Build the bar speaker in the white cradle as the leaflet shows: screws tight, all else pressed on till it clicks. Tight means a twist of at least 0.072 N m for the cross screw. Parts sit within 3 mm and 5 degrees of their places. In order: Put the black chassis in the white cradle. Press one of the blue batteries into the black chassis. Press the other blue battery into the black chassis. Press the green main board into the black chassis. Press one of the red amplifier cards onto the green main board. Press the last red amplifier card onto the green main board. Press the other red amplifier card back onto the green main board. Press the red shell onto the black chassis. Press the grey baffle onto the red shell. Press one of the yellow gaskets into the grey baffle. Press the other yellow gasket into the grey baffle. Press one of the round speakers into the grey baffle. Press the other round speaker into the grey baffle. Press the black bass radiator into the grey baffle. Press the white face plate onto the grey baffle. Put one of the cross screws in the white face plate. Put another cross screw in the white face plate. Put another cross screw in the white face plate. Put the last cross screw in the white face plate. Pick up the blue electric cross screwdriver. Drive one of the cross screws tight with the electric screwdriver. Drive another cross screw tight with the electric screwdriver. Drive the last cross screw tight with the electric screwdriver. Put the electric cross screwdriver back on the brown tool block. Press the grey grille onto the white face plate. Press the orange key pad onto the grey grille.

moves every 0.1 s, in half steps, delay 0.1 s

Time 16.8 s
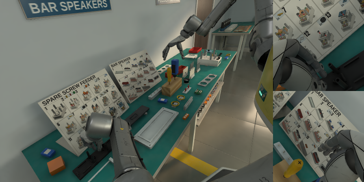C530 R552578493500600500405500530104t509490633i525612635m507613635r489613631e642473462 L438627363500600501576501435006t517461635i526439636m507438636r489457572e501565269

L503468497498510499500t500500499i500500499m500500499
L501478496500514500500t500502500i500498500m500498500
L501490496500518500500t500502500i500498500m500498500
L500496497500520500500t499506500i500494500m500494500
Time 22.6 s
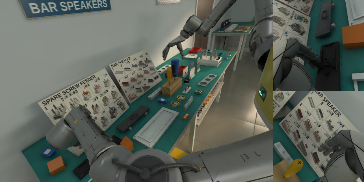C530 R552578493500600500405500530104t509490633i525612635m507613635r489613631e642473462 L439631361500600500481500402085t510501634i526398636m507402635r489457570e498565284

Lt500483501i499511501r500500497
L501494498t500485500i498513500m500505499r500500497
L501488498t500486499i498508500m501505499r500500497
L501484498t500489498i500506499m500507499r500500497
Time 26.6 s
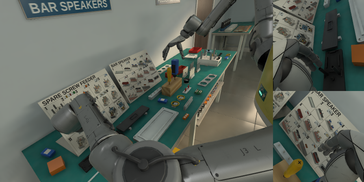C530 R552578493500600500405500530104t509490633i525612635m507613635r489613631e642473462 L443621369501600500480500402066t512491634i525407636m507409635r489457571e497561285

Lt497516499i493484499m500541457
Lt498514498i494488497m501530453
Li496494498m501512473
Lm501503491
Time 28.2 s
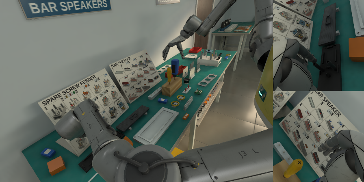C530 R552578493500600500405500530104t509490633i525612635m507613635r489613631e642473462 L443629368500600500483500402069t509507634i516390635m507453581r489457571e498565285

L501508498
hold
hold
hold
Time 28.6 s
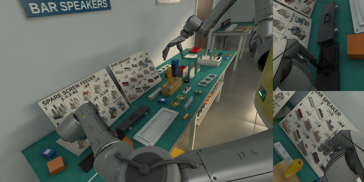C530 R552578493500600500405500530104t509490633i525612635m507613635r489613631e642473462 L443631368500600500483500402070t509508633i516390635m507453581r489457571e498566286

hold
L504498498
hold
L503498497
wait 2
Lt500497501i500505501
Lt501494501i500508501
Lt501495500i500502500
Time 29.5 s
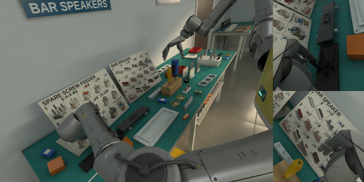C530 R552578493500600500405500530104t509490633i525612635m507613635r489613631e642473462 L443631368500600500483500402067t509506634i516393635m507453581r489457571e498566285

Lt500499500i500502500
Lt499495501i500507502m500500498r500500499
Lt499490502i500513502m500500496r500500497
Lt499487502i500514502
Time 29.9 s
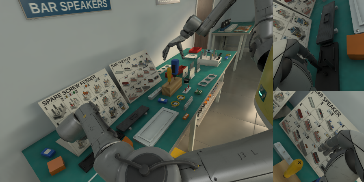C530 R552578493500600500405500530104t509490633i525612635m507613635r489613631e642473462 L443631368500600500483500402064t510504634i516395636m507453579r489456571e498566285

Lt500487502m500500497r500500497
Lt500486502m500500497r500500497
Lt500486502m500500497r500500497
Lt499487502m500500497r500500497
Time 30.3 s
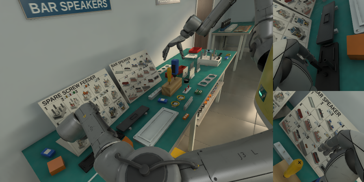C530 R552578493500600500405500530104t509490633i525612635m507613635r489613631e642473462 L443631368500600500483500402063t510504634i516397636m507453574r489456566e498566285

Lt499487502m500500497r500499497
L503496497t499487502m500500497r500499497
L503492497t499487502m500500497r500499497
L501488498t499487501m500500497r500499498
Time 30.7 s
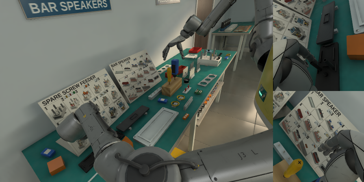C530 R552578493500600500405500530104t509490633i525612635m507613635r489613631e642473462 L443630368500600500483500402063t510504634i516397636m507453571r489455562e498565285

L500486497t499487501m500499497
L501484496t499487501r500498499
L501484496t499487502
L500488497t499487502
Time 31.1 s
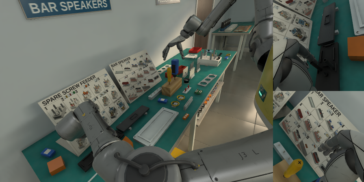C530 R552578493500600500405500530104t509490633i525612635m507613635r489613631e642473462 L443628368500600500483500402063t510504634i516397636m507452568r489454561e498564284

L500492497t499487502
Lt499487502
Lt499487502
L503496497t499487501
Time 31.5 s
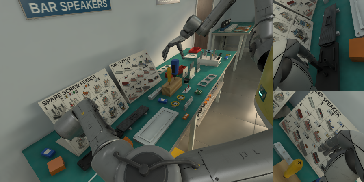C530 R552578493500600500405500530104t509490633i525612635m507613635r489613631e642473462 L443627368500600500483500402063t510504634i516397636m507452568r489453560e498564284

Lt499487501
Lt499487501
L501494498t499487502
L501490498t499487502
L503484497t499487502
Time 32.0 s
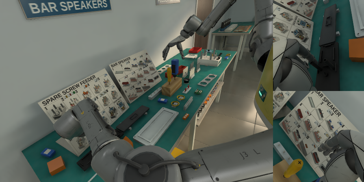C530 R552578493500600500405500530104t509490633i525612635m507613635r489613631e642473462 L442626368500600500483500402063t510504634i516397636m507452568r489453560e498563284

L503480497t499487502
L501474498t499487501
L503470500t499487501
L503466500t499487501e497480503
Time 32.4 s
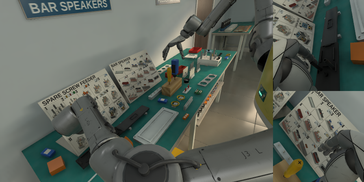C530 R552578493500600500405500530104t509490633i525612635m507613635r489613631e642473462 L443621368500600500483500402063t510503634i516397636m507452568r489453560e497561283

L504464498t499487502e496476502
L510460501t499487502
L517458505t499487502i501512502
L528466511t499487501
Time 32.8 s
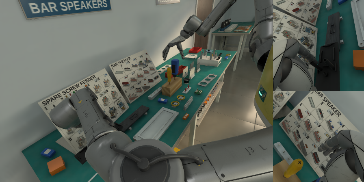C530 R552578493500600500405500530104t509490633i525612635m507613635r489613631e642473461 L444613369500600500482500402063t510504634i516397636m507452568r489453560e497556281

L539478516t499487501
L549488519t499487501
L552494522t499487501
L551496521t499487502
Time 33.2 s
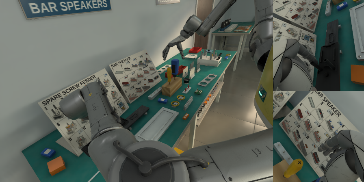C530 R552578493500600500405500530104t509490633i525612635m507613635r489613631e642473461 L455610374500600500483500402063t510504634i517397636m507452568r489453560e497554278

L551498521t499487502
L551498521t499486502
L552498522t499486502
L552498522t499486502e499494504
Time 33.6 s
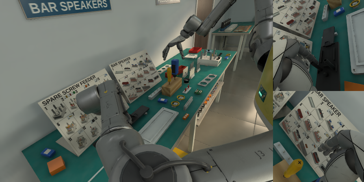C530 R552578493500600500405500530104t509490633i525612635m507613635r489613631e642473461 L466611379500600500483500402063t510504634i517397636m507452568r489453560e498554277

L550498522t499487501
L550496522t499487501i499512501
L552498522502502501500t499487501
L551498521t499486502
